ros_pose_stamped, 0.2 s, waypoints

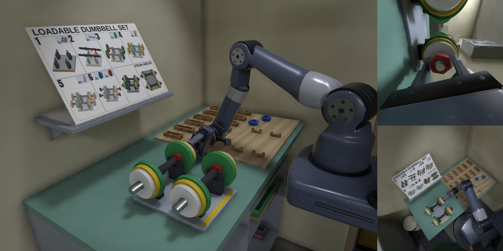R 511 95 84, 1 100 0, -33 0 94, 61. Base. Camera 27 791 517, 53 -76 -37, -83 -56 -3
pose: {position: {x: 0.5107, y: 0.0945, z: 0.0843}, orientation: {x: -0.113, y: 0.698, z: 0.697, w: 0.123}}
gripper: {position: 0.0613}
base: {forward: 0.0000, left: 0.0000, turn_left: 0.000}

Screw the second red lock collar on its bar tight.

pose: {position: {x: 0.5099, y: 0.0947, z: 0.0844}, orientation: {x: -0.307, y: 0.638, z: 0.632, w: 0.315}}
base: {forward: 0.0001, left: 0.0002, turn_left: 0.000}
